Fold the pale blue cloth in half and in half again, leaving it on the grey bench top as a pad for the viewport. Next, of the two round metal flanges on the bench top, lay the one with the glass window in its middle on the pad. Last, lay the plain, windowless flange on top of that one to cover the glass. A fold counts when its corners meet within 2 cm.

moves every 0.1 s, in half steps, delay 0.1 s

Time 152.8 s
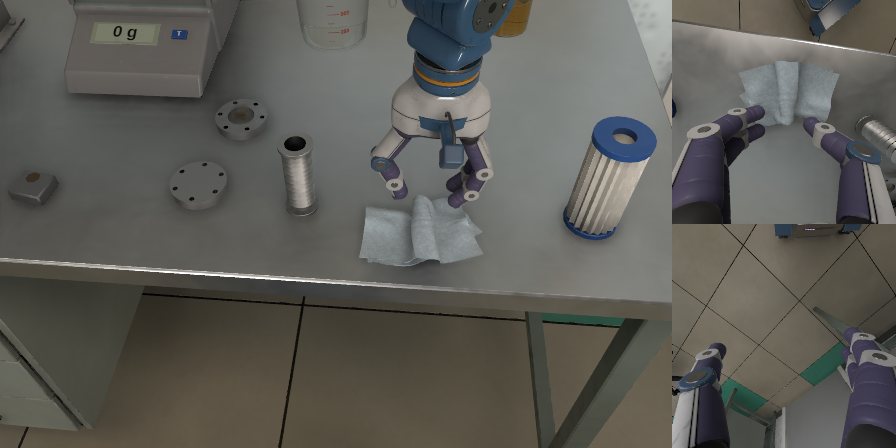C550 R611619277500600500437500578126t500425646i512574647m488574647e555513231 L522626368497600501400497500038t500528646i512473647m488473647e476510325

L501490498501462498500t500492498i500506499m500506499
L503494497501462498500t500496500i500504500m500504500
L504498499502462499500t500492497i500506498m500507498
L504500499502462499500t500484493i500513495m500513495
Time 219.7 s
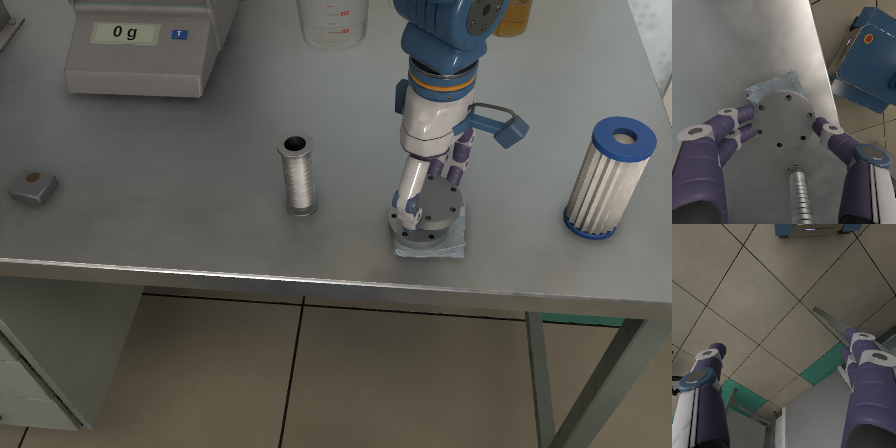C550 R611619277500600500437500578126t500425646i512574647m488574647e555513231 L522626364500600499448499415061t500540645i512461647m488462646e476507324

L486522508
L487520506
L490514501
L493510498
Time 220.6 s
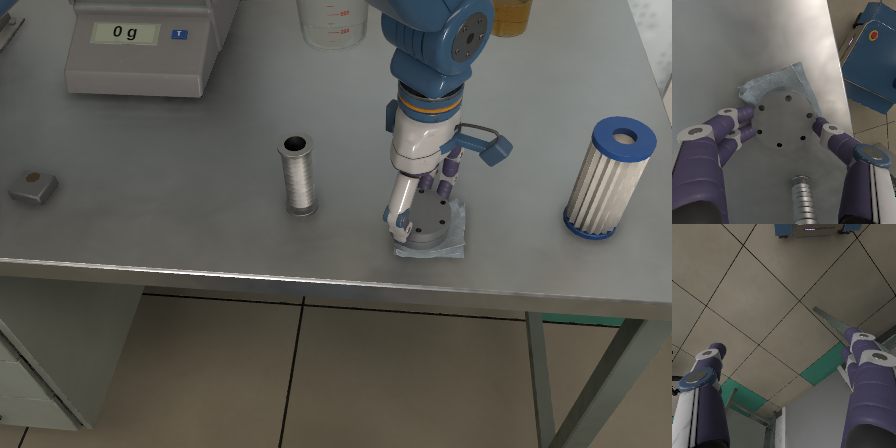C550 R611619277500600500437500578126t500425646i512574647m488574647e555513231 L520633366500600499448499415061t500540645i512461647m488462646e476513327

Lt500483497i500515498m500514498
Lt500501500i500501500m500501500
L496498499t500502500i500498500m500498500
Lt500504500i500496500m500496500
Lt500509500i500490500m500490500
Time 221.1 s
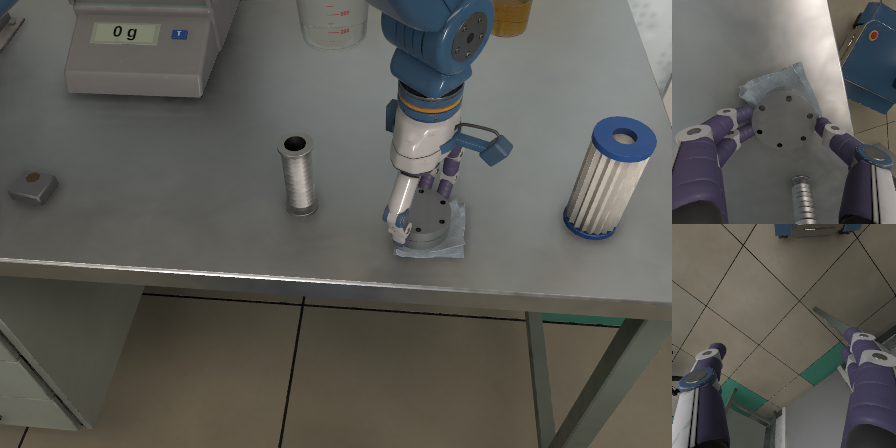C550 R611619277500600500437500578126t500425646i512574647m488574647e555513231 L520633366500600499448499415066t500543645i512460647m488460646e476513327

Lt500512500i500488500m500487500
L495498497t500508500i500492500m500491500
Lt500503500m500496500
hold
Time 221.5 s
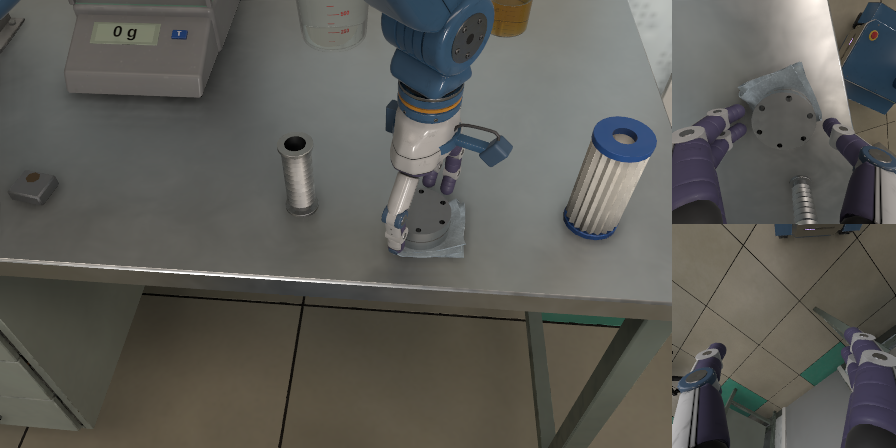C550 R611619277500600500437500578126t500425646i512574647m488574647e555513231 L520634366500600499448499415087t500553645i512449647m488449647e476513327

Lt500499500
L496494499
L496472499
L495450497
L494436494
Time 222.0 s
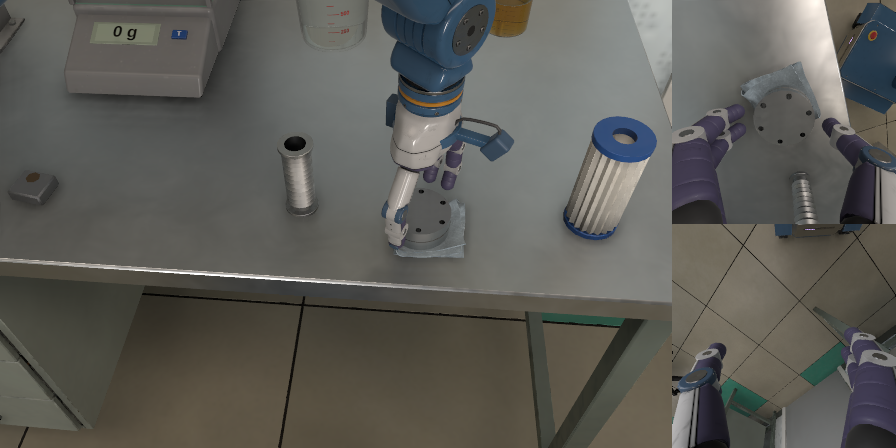C550 R611619277500600500437500578126t500425646i512574647m488574647e555513231 L520630366500600499448499415086t500552645i512449647m488449647e476511327

L490432486
L482426476
L477424467
L474422464
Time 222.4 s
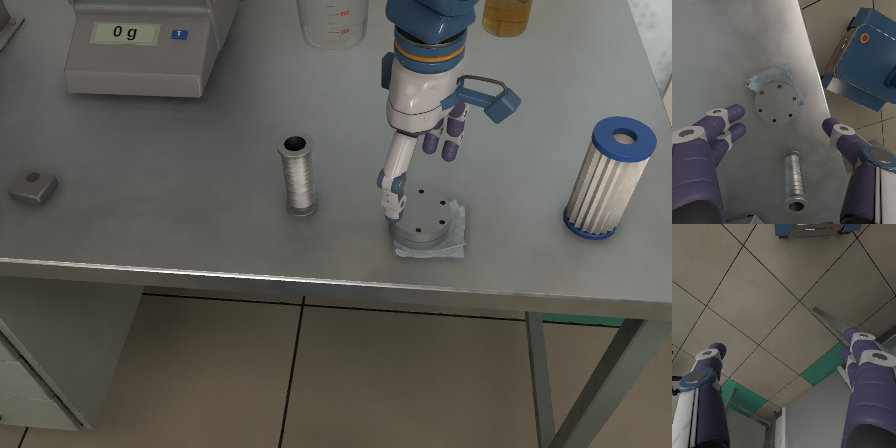C550 R611619277500600500437500578126t500425646i512574647m488574647e555513231 L518616363500600500448500415086t500552645i512449647m488449647e471500323

L476426463
L482446474
L490470486
L494488495
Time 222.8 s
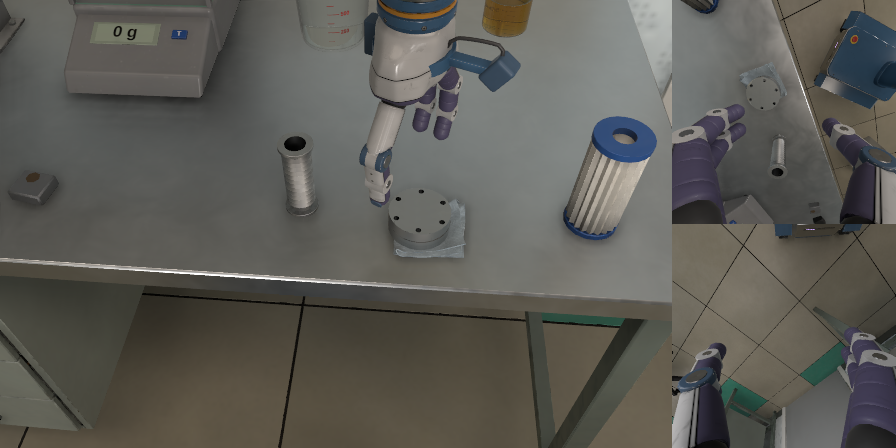C550 R611619276500600500437500578126t500425646i512574647m488574647e555513231 L514603356500600500448500415086t500552645i512449647m488449647e464488317

hold
hold
hold
hold
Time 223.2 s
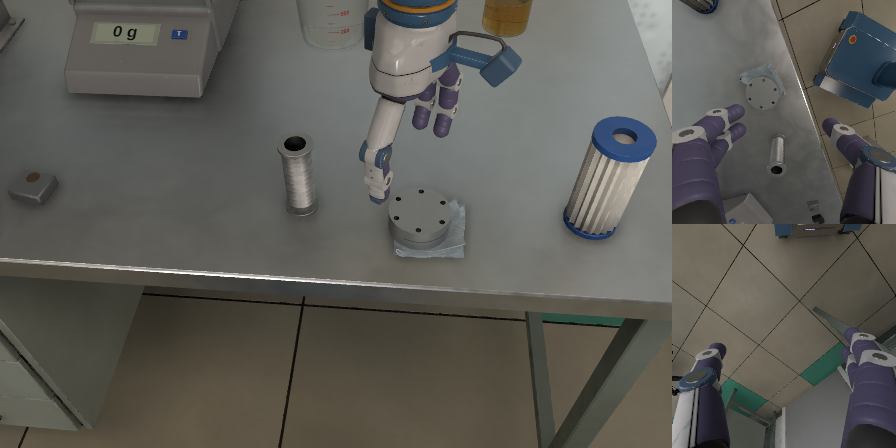C550 R611619277500600500437500578126t500425646i512574647m488574647e555513231 L514602356500600499448499415086t500552645i512449647m488449647e464487316

hold
hold
hold
hold
hold
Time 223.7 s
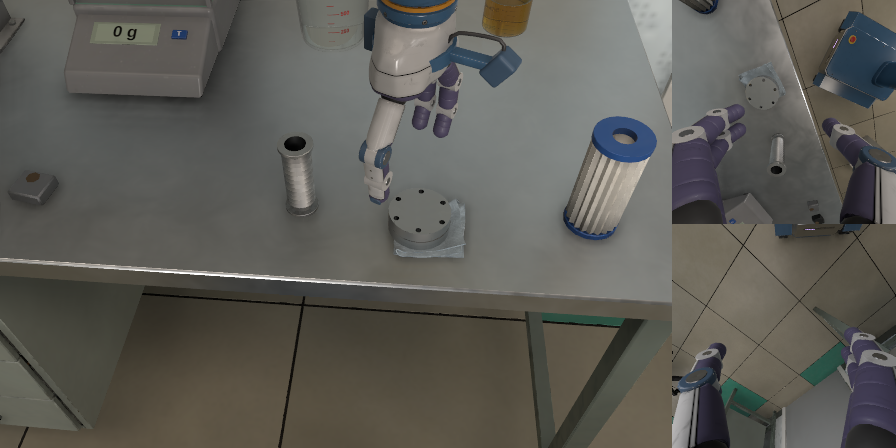C550 R611619277500600500437500578126t500425646i512574647m488574647e555513231 L514602356500600499448499415086t500552645i512449647m488449647e464487316

hold
hold
hold
hold
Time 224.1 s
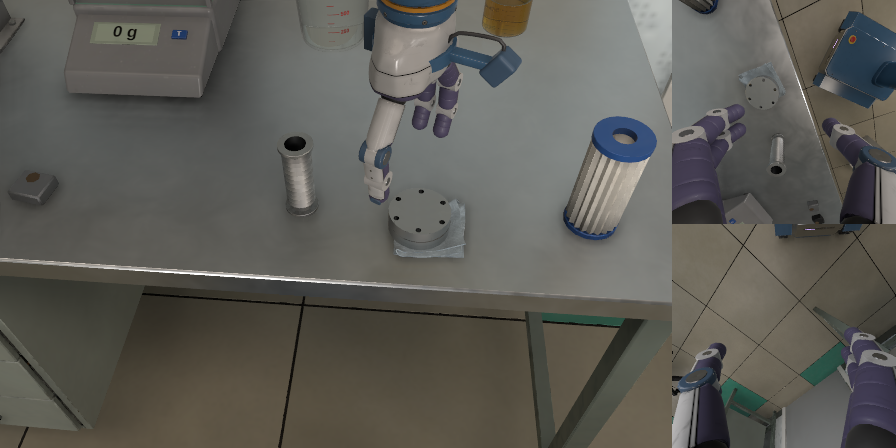C550 R611619277500600500437500578126t500425646i512574647m488574647e555513231 L514602356500600499448499415086t500552645i512449647m488449647e464487316

hold
hold
hold
hold
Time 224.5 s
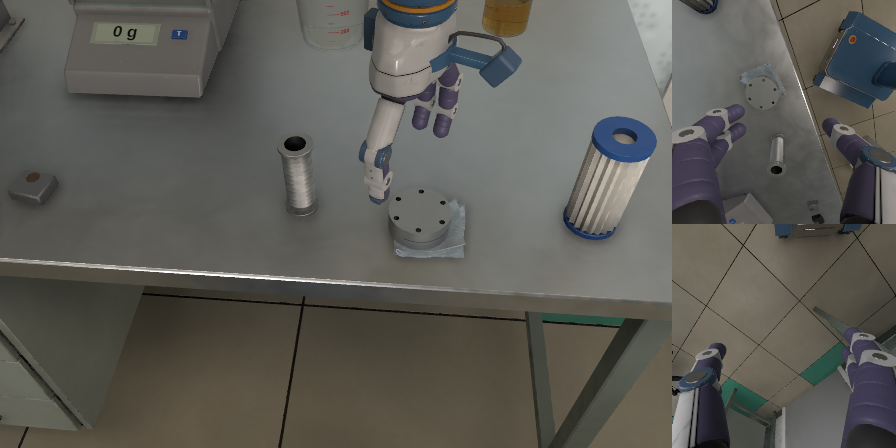C550 R611619277500600500437500578126t500425646i512574647m488574647e555513231 L514602356500600499448499415086t500552645i512449647m488449647e464487316

done
